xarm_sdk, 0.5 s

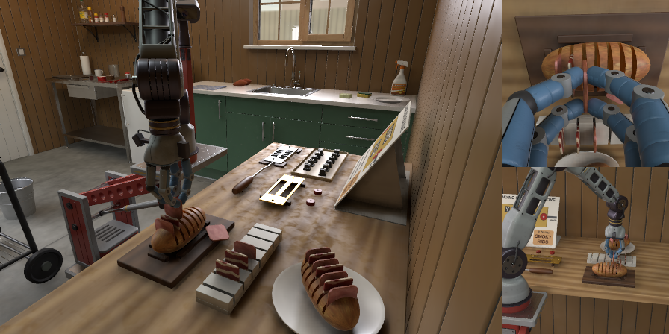R 608 -394 132, 0 0 -100, 0 100 0, 0, tips 18 -8 146, 18 8 146, -18 8 146, -18 -8 146. Camera 1030 -850 446, -42 83 -37, 89 45 1
arm.set_servo_cartesian([608.2, -393.9, 131.7, 180.0, 0.0, -180.0])
arm.set_gripper_position(0)
arm.move_thumb(18.4, -7.7, 146.3)
arm.move_index(18.4, 8.2, 146.0)
arm.move_middle(-18.4, 7.8, 146.1)
arm.move_ring(-18.4, -8.2, 145.9)

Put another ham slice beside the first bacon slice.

arm.set_servo_cartesian([608.2, -394.2, 122.8, 180.0, 0.0, -180.0])
arm.move_thumb(18.4, -1.2, 143.3)
arm.move_index(18.4, -1.2, 141.8)
arm.move_middle(-18.4, -1.1, 142.2)
arm.move_ring(-18.4, -0.1, 142.6)
